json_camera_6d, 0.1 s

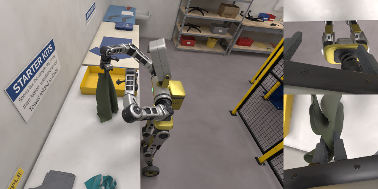R -271 -147 1217, -11 72 68, 59 60 -54, 12. L -73 18 1122, -1 74 67, 23 -65 72, 107. Base. Camera 2010, 11 -72 -68
{"right": {"position": [-0.271, -0.147, 1.217], "rotation": [0.803, -0.340, 0.490, 0.587, 0.599, -0.545], "gripper": 0.012}, "left": {"position": [-0.073, 0.018, 1.122], "rotation": [-0.972, -0.167, 0.164, 0.234, -0.653, 0.721], "gripper": 0.107}, "base": [0.000, 0.000, 0.000]}

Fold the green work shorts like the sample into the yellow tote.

{"right": {"position": [-0.272, -0.156, 1.208], "rotation": [0.831, -0.291, 0.475, 0.537, 0.641, -0.548], "gripper": 0.007}, "left": {"position": [-0.078, 0.021, 1.120], "rotation": [-0.966, -0.204, 0.161, 0.257, -0.649, 0.716], "gripper": 0.104}, "base": [0.000, 0.000, 0.000]}
